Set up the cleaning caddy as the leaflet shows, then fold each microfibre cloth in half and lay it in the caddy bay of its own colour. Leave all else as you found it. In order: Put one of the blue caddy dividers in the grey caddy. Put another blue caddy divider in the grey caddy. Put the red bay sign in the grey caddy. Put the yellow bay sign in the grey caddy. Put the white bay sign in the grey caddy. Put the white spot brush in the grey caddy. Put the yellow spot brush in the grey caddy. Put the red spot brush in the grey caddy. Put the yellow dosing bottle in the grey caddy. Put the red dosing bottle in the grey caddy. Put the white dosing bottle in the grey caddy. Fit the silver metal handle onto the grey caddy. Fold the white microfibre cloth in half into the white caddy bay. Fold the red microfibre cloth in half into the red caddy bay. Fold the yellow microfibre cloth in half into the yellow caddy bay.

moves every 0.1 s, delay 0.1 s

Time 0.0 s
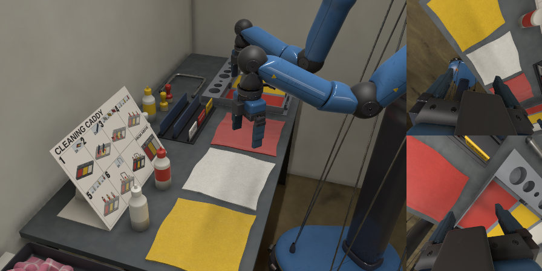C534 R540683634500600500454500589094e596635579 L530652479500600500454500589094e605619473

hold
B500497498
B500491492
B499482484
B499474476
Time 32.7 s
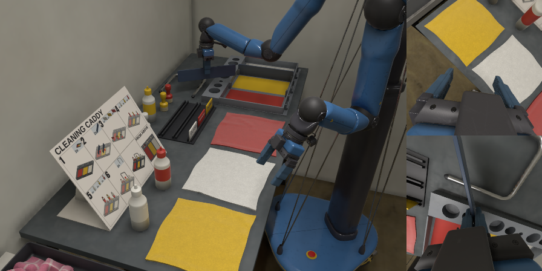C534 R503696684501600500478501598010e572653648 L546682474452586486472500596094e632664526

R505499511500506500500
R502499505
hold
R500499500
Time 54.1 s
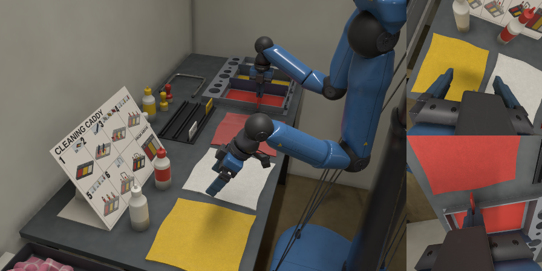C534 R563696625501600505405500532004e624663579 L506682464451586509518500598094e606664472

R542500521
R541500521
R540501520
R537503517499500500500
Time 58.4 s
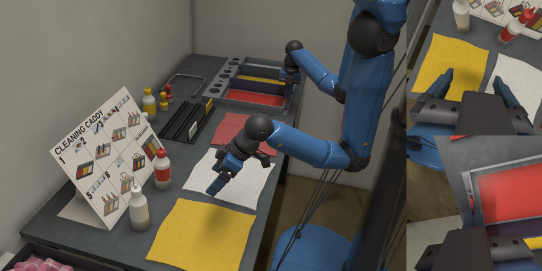C534 R595707641500600500406500533004e633664572 L506682464451586509518500598094e606664472

hold
R500500500
hold
hold
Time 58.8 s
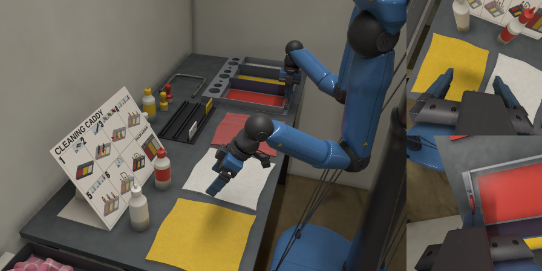C534 R595707641500600500406500533004e634664572 L506682464451586509518500598094e606664472

hold
hold
hold
R500501500
R500502500
hold
R500503500
hold
R500504500
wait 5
R500502500500500500524
R500500500
hold
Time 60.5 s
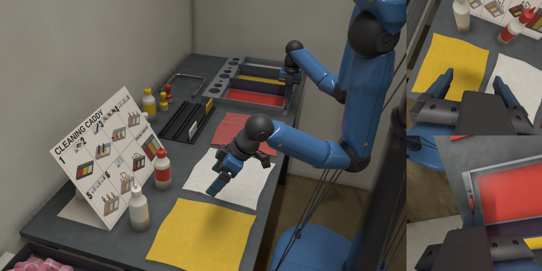C534 R595707641500600500406500533004e634664572 L506682464451586509518500598094e606664472

hold
hold
hold
hold
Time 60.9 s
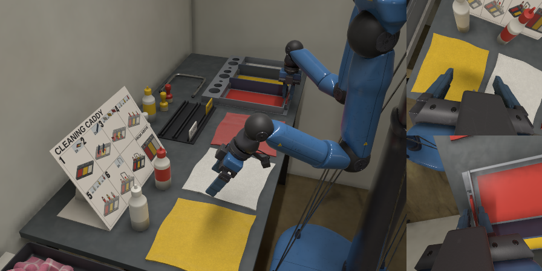C534 R595707641500600500406500533028e634664572 L506682464451586509518500598094e606664472

R500491500
R499483499
R488482498
R476486496
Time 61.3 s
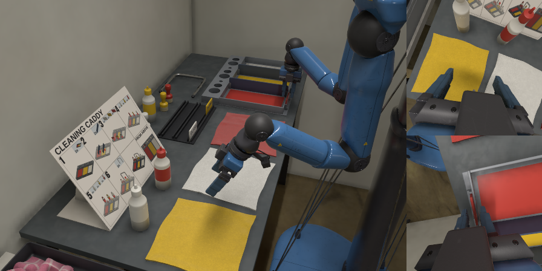C534 R594703641500600500406499533028e633664574 L506682464451586509518500598094e606664472

R466492494
R460498493
R458500493
R457499493
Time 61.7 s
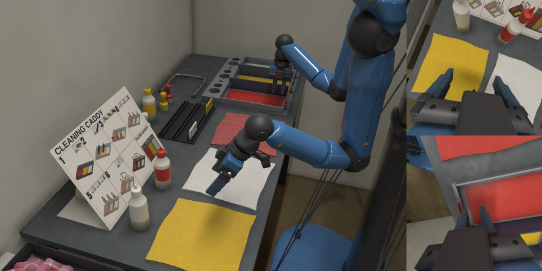C534 R579700638500600500406500533028e627663580 L506682464451586509518500598094e606664472

R458498492
R458498492
R458499493
R458499494
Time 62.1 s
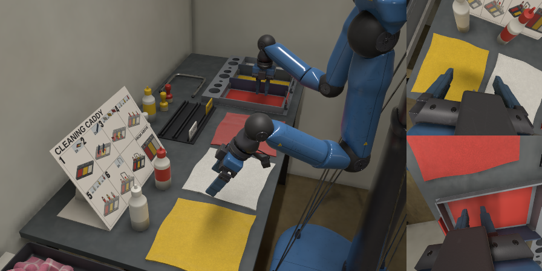C534 R562699635500600500406500533028e620662584 L506682464451586509518500598094e606664472

R458499493
R458498493
R459498492
R459499492
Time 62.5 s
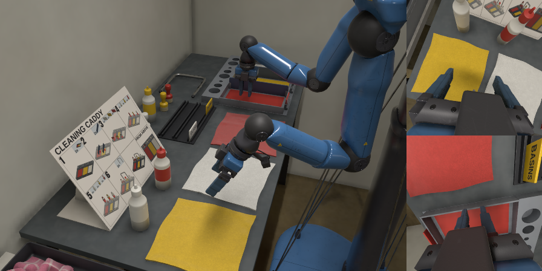C534 R541699632500600500406500533028e605658590 L505682464451586509518500598094e606664472

R459498493
R458497494
R458498494
R459499493
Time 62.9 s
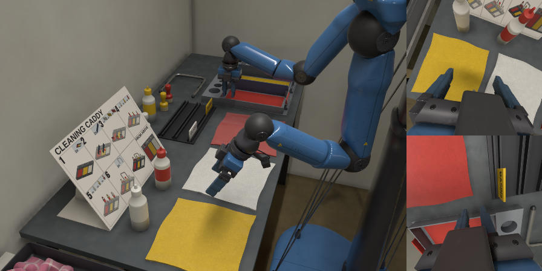C534 R522698629500600500406500533028e591651594 L506682464451586509518500598094e606664472

R464501494
R470504495
R479506497
R488506499
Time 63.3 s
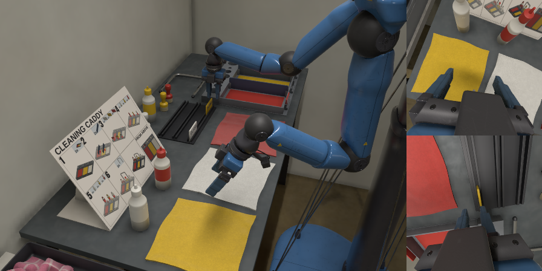C534 R507700626500600500406500533028e580643595 L505682464451586509518500598094e606664472

R495504499
hold
hold
hold
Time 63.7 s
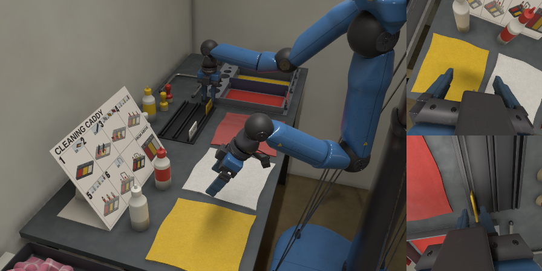C534 R505701626500600500406500533028e579642595 L506682464451586509518500598094e606664472

R500502501
R499504501
R499507501
R499508502
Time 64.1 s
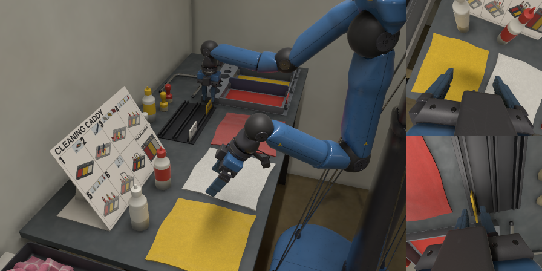C534 R505702626500600500406500533028e579642595 L506682464451586509518500598094e606664472

R500508502
R500507501500499500500
R500505500
R500503501
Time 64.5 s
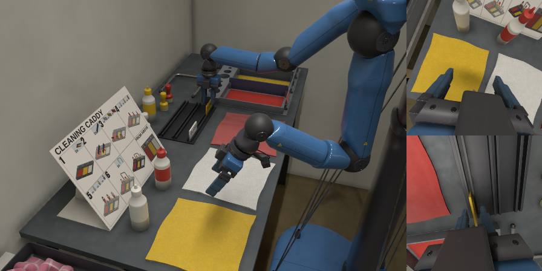C534 R505706627500600500405500532028e578642596 L505682464451586509518500598094e606664472

hold
R500500500
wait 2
R500500500500500500472
hold
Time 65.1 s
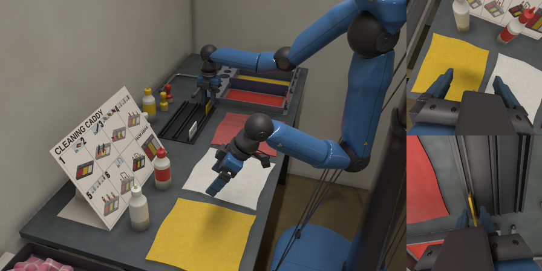C534 R504707627500600500405500532028e578641596 L506682464451586509518500598094e606664472

hold
hold
hold
hold
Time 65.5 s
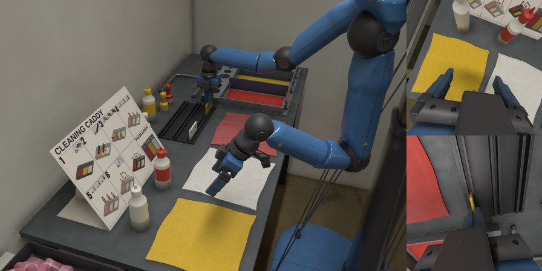C534 R505707627500600500405500532005e578641596 L506682464451586509518500598094e606664472

hold
hold
R500490500
R501480500
R502471501
